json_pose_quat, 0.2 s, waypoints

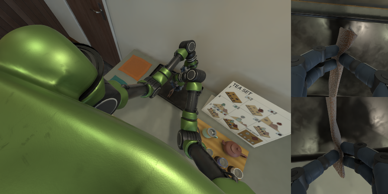R 521 91 146, 8 -1 -100, -1 -100 0, 1, tips 0 -9 143, 12 10 145, -12 10 145. L 692 90 146, 9 0 -100, 0 -100 0, 0, tips 0 8 142, 12 -8 144, -12 -10 144. Base. Head 37 65. Camera 83 37 807, 33 25 -91, 61 -80 0
{"right": {"position": [0.521, 0.091, 0.146], "rotation": [0.002, 0.999, -0.003, 0.042], "gripper": 0.001, "thumb": [0.000, -0.009, 0.143], "index": [0.012, 0.010, 0.145], "middle": [-0.012, 0.010, 0.145]}, "left": {"position": [0.692, 0.090, 0.146], "rotation": [0.001, 0.999, -0.001, 0.046], "gripper": 0.000, "thumb": [0.000, 0.008, 0.142], "index": [0.012, -0.008, 0.144], "middle": [-0.012, -0.010, 0.144]}, "base": [0.000, 0.000, 0.000], "head": [0.651, 1.140]}

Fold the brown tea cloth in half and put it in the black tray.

{"right": {"position": [0.517, 0.088, 0.131], "rotation": [-0.002, 0.999, -0.007, 0.031], "gripper": 0.000, "thumb": [0.000, 0.002, 0.138], "index": [0.012, 0.001, 0.142], "middle": [-0.012, 0.003, 0.142]}, "left": {"position": [0.692, 0.090, 0.131], "rotation": [0.001, 1.000, -0.005, 0.030], "thumb": [0.000, -0.001, 0.138], "index": [0.012, -0.002, 0.141], "middle": [-0.012, -0.002, 0.142]}, "base": [0.001, 0.000, 0.001]}
